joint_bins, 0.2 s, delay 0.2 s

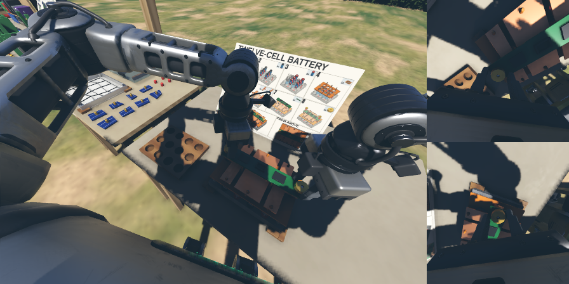R joints 109 45 -109 135 -85 77 163, 301 -141 126, 0 0 -100, -97 -24 0, 37. L joints 97 26 -98 112 95 -83 -160, 364 48 126, 0 0 -100, -91 -41 0, 42. Torso joints 429. Base. Head 16 50. Camera 114 22 447, 61 18 -77, 28 -96 0

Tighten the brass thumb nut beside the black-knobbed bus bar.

129 129 129 128 130 129 50 86 134 128 124 128 132 132 178 86 126 128 128 128 128 128
